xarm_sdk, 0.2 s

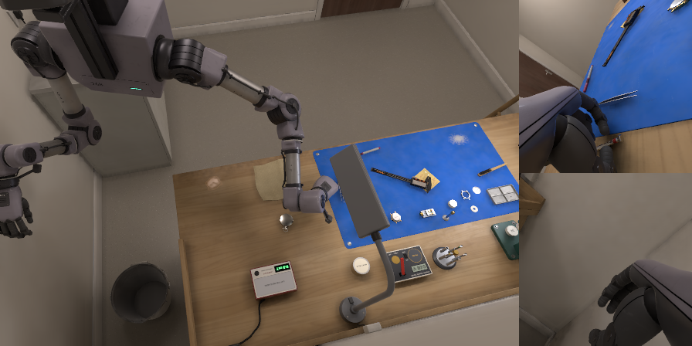R 484 -225 171, 26 0 -97, 91 34 24, 30, tips 15 24 124, 22 69 125, 5 69 125, -13 70 122, -33 71 109. L 164 701 1, -24 -7 -97, 76 -63 -15, 5, tips 15 -32 109, 22 -61 109, 5 -44 74, -11 -40 66, -27 -38 60. Base. Camera 748 502 1178, -48 -4 -88, -13 99 2
right.set_servo_cartesian([484.3, -225.0, 171.4, 165.9, 5.0, 109.5])
right.set_gripper_position(267)
right.move_thumb(15.2, 24.1, 124.4)
right.move_index(22.5, 69.3, 125.4)
right.move_middle(5.0, 69.2, 125.3)
right.move_ring(-12.8, 69.8, 121.8)
right.move_little(-33.0, 70.5, 109.3)
left.set_servo_cartesian([164.2, 701.1, 1.1, -171.3, 11.9, 52.3])
left.set_gripper_position(42)
left.move_thumb(15.0, -32.3, 108.7)
left.move_index(22.1, -60.5, 109.3)
left.move_middle(5.0, -43.7, 74.0)
left.move_ring(-11.3, -40.0, 65.7)
left.move_little(-27.0, -37.6, 59.5)
base.move(0.0, 0.0, 0.0)

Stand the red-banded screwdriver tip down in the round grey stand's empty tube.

right.set_gripper_position(268)
right.move_thumb(15.3, 23.6, 124.4)
right.move_index(22.5, 68.7, 125.7)
right.move_middle(5.0, 69.1, 125.3)
right.move_ring(-13.3, 70.0, 121.8)
right.move_little(-33.1, 70.8, 109.3)
left.set_servo_cartesian([164.2, 701.1, -2.9, -171.3, 11.9, 52.4])
left.set_gripper_position(40)
left.move_index(22.1, -61.1, 109.4)
left.move_middle(5.0, -43.7, 74.1)
left.move_ring(-11.3, -40.0, 65.8)
left.move_little(-27.4, -37.7, 58.9)
base.move(-0.1, 0.2, 0.0)
